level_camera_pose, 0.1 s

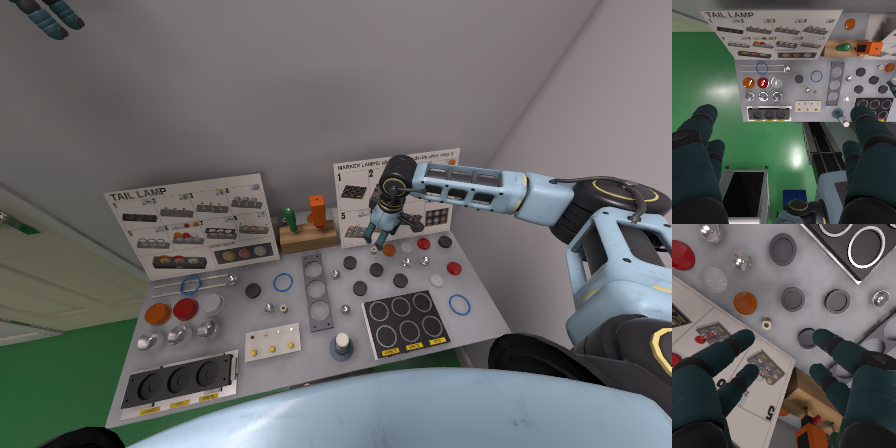R 129 535 346, 1 100 0, -64 0 -77, 50, tips 19 -33 131, 19 33 131, -19 33 131, -19 -33 131. L -359 65 303, 0 100 0, 98 0 18, 112, tips 19 66 131, 19 -66 131, -19 -66 131, -19 66 131. Base. Head -10 54. Camera 711, 0 81 59, 100 0 0
R532634337501600500436500423050t500500500i500500500m500500500r500500500 L410516326500600500598500518112t500500500i500500500m500500500r500500500 B500500500 E500500

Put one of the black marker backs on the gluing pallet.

R534652332500600501437501422050
